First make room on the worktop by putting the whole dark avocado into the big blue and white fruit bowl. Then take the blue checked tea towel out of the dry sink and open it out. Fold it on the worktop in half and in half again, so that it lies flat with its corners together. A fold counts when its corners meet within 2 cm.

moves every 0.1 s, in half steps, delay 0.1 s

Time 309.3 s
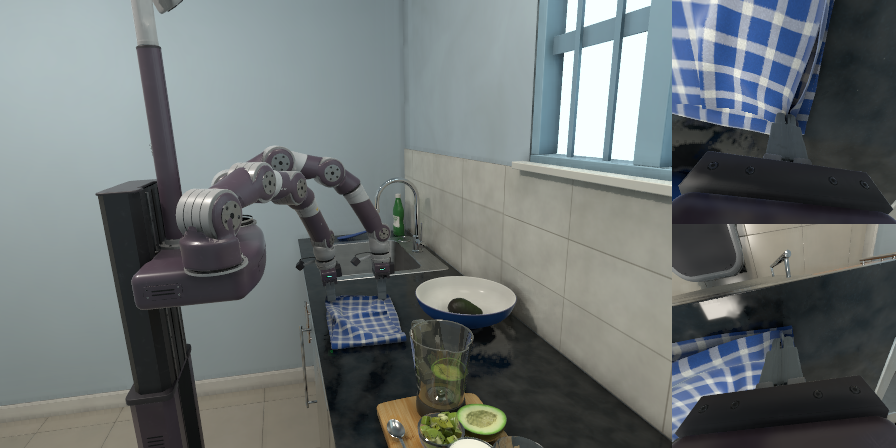C514 R485650583506598519485483597003e462543527 L529652584501600493496507600002e489539574

L501496510498492500500
L501498512498492500500
L499498512498494500500
L499500510500496500500
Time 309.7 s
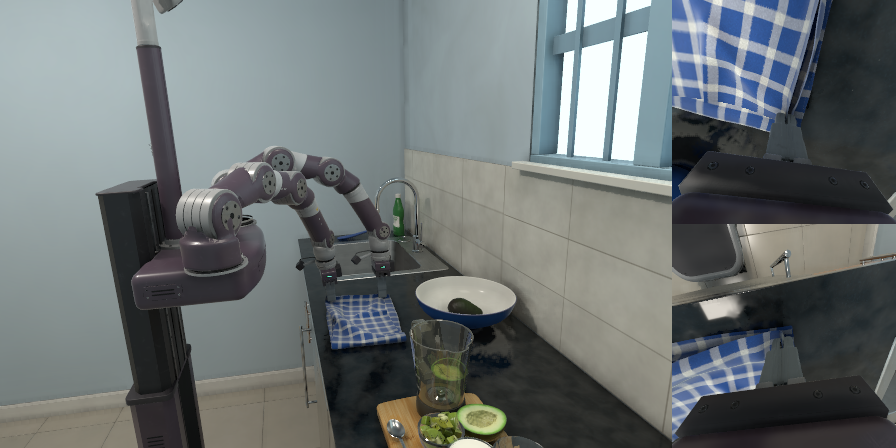C514 R485650583506598519485483597003e462543527 L530652586501600492491508599002e489539576

L499502508
L500502504
L500502502
hold
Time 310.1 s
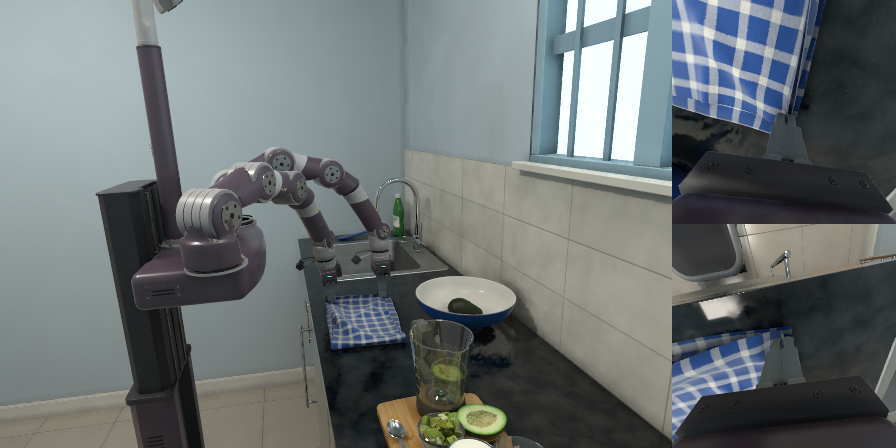C514 R485650583506598519485483597003e462543527 L530652588501600492489508599002e488540577

hold
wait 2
L498494498
R498496498 L498490498
R496494498 L496488496
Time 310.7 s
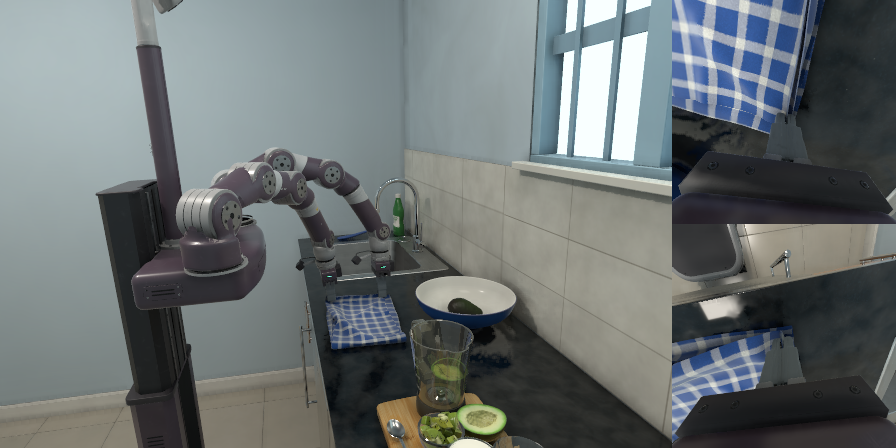C514 R485650583506598519485483597003e462543527 L530652589501600492489508599002e488541577

R494494498 L497488494
R494494498 L495490494
R492496495 L490492495
R488498497 L490494497
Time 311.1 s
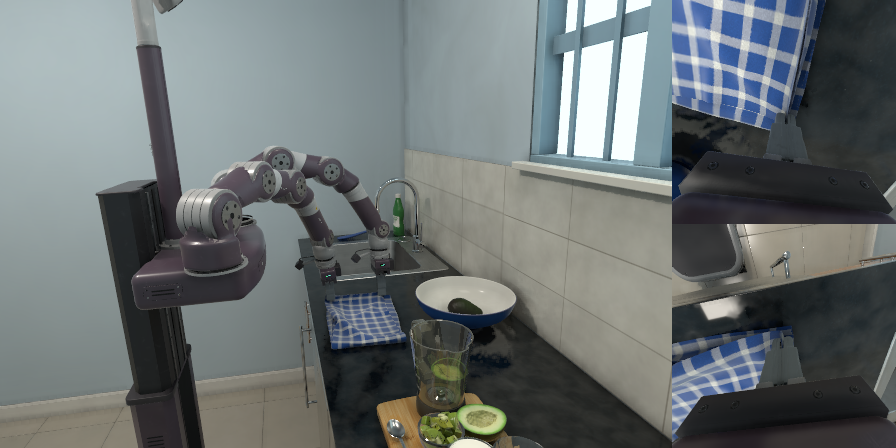C514 R485649583506598519485483597003e462542527 L529650588501600492489508599002e488538577

R488498499 L488496497
R488498497 L488498497
R490500497 L490498497
hold
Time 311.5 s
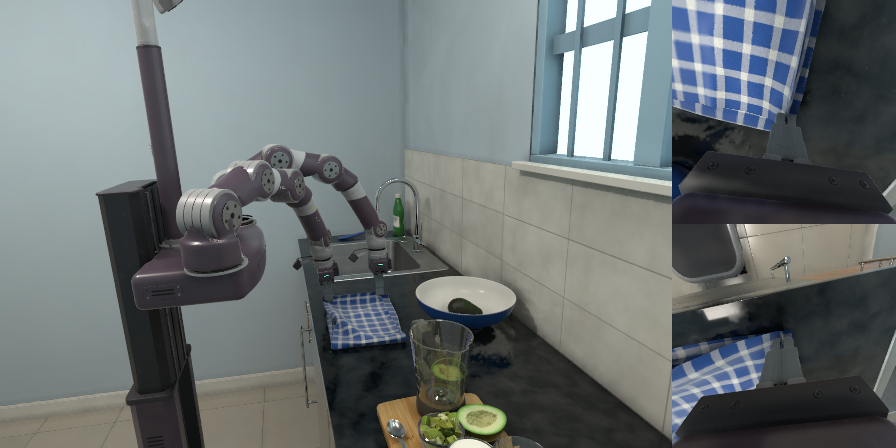C514 R483649582506598519485483597003e461541528 L527650588501600492489508599002e487537577

hold
hold
hold
R496498500502500500505
R496498504502500500517
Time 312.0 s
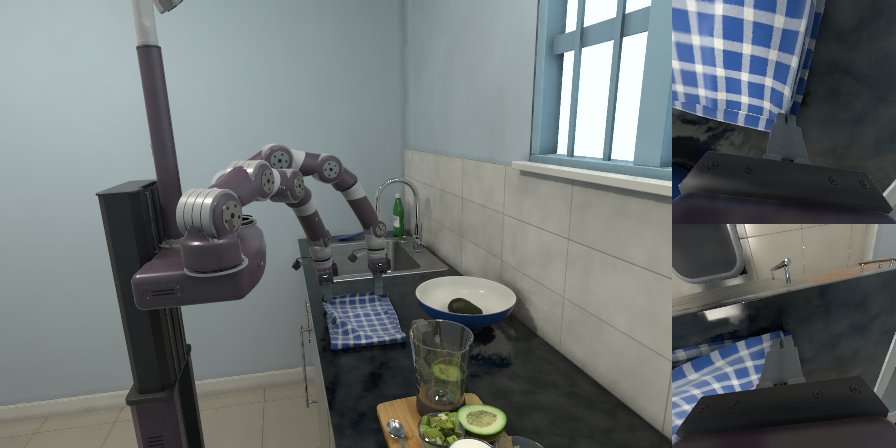C514 R482649583506598519485482597005e460542528 L527650588501600492489508599002e487536577

R495498508502500500500
R495498512504500500516
R495498514506500500500
R495498516506500500503
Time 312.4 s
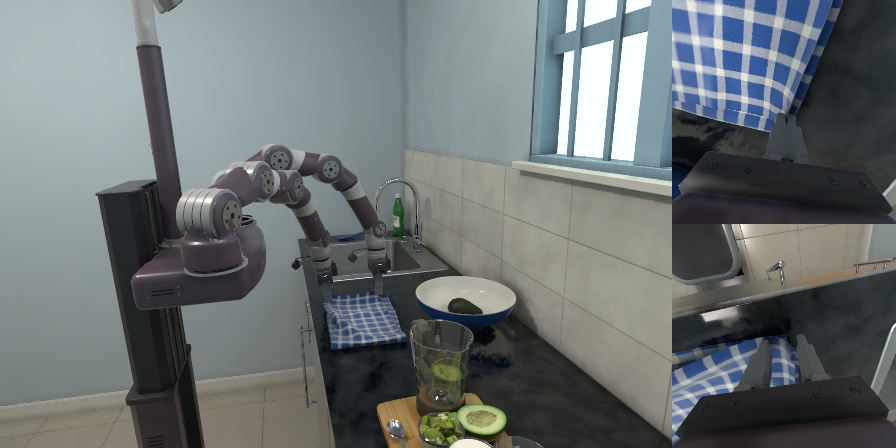C514 R482649585506598521485480597036e460542528 L527650588501600492489508599002e487536577

R496500520506498500500
R496502522508498501500
R494502520508500501500
R496498520508500501500
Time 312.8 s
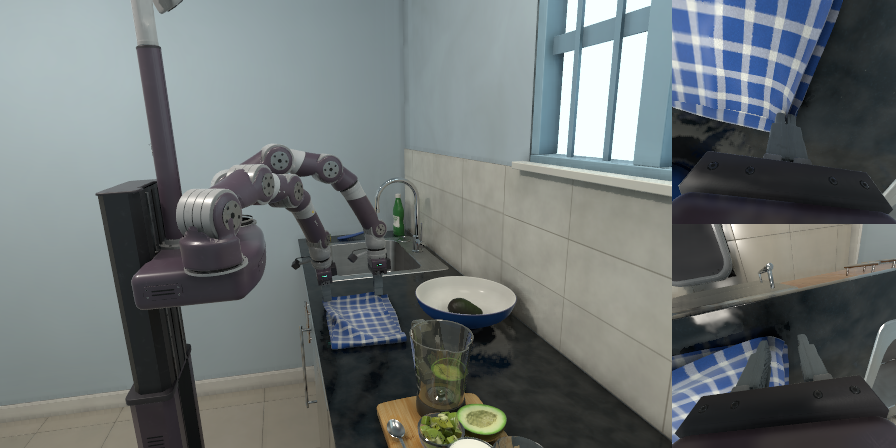C514 R481650590505597526484475596039e460545529 L527650588501600492489508599002e487536577

R497498518508500501500
R497494516506500500500
R495492508
R496488502
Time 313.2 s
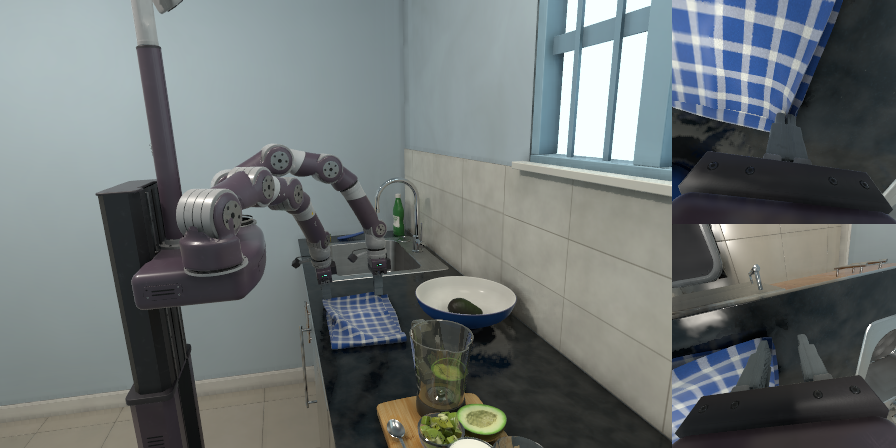C514 R481649594505595530485471595039e459547529 L527650588501600492489508599002e487536577

R498482500
R498480498
R498478498
R498480498
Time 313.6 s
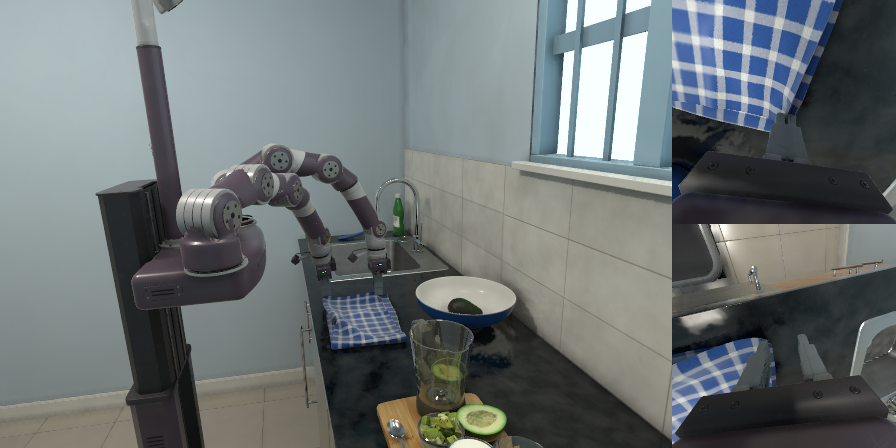C514 R480646594505595530485471594039e459545529 L527650588501600492489508599002e487536577

R498482500
R498488498
R498490500
hold
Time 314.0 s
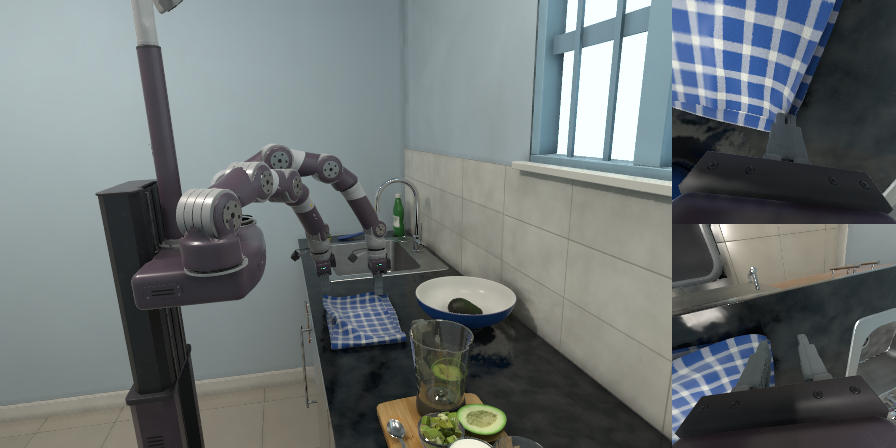C514 R480643595505595530485471594039e459542529 L527650588501600492489508599002e487536577

hold
hold
L500498498
L502498500
L504498500
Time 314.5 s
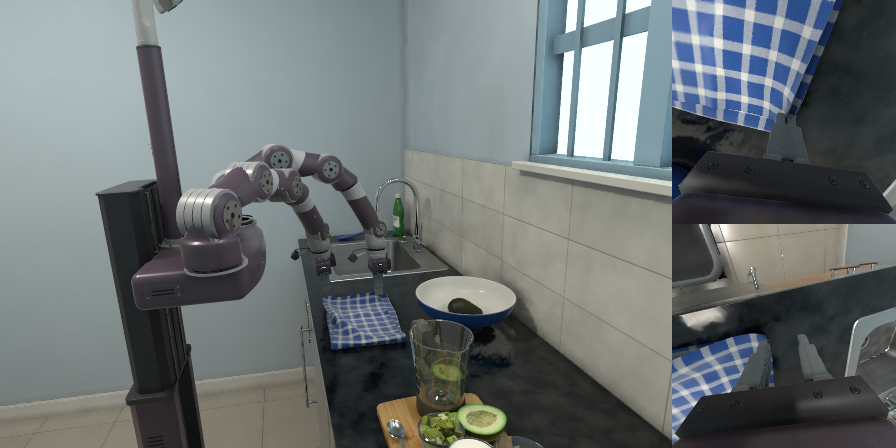C514 R480643595505595530485471594039e459541529 L527650588501600492489508599002e487537577

L506500500
L508500501
L510500501
L510500499
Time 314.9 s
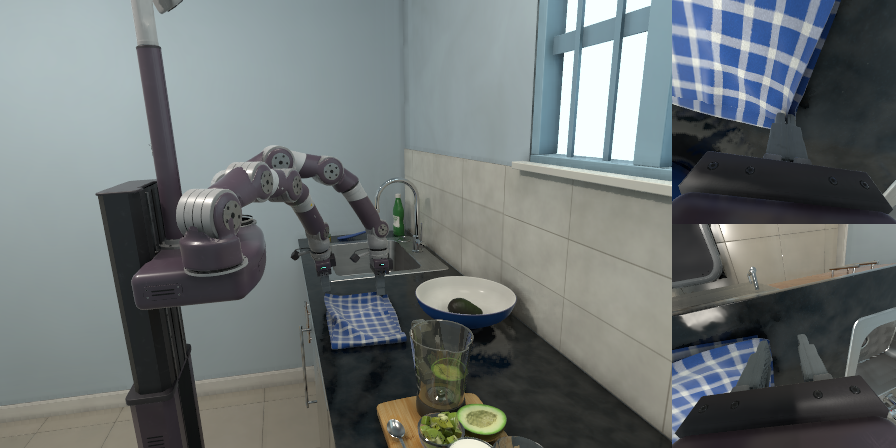C514 R480643595505595530485471594039e459541529 L529650589501600492489508599002e488538577

R498498496 L508500499
L504500500
L502498500
hold
